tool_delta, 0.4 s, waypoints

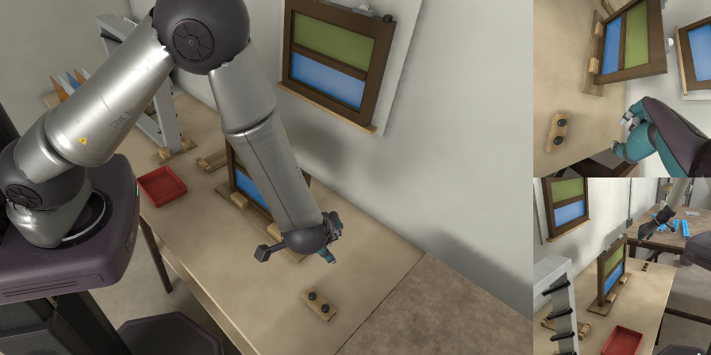R 145 651 455, 49 87 -5, -8 9 99, 18, tips 15 23 124, 15 70 125, 6 43 74, -10 40 66, -22 39 60. Camera 845, 0 68 73, 100 0 0

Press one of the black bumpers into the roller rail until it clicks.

R556457618510514544501t500500500i500500500m500500500r500500500l500500499
